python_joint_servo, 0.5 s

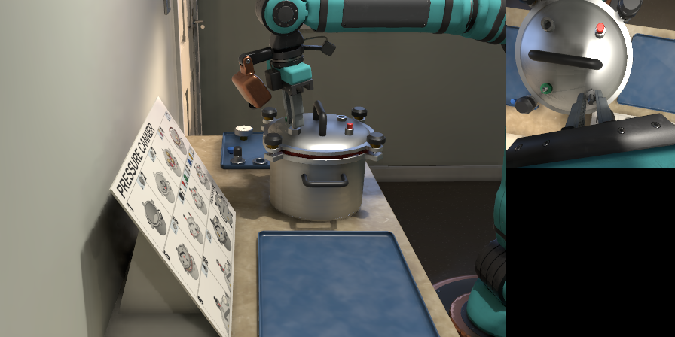R joints -4 1 87 -2 101 -13, 632 37 1070, -17 -5 -98, -30 96 0, 19. Camera 820 1115 1439, -9 -91 -40, -100 9 0
arm.servo_j([-0.078, 0.025, 1.518, -0.037, 1.765, -0.226])
arm.gripper.move(0.019)

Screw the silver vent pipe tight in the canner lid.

arm.servo_j([-0.072, -0.009, 1.570, -0.018, 1.661, -0.229])
arm.gripper.move(0.036)
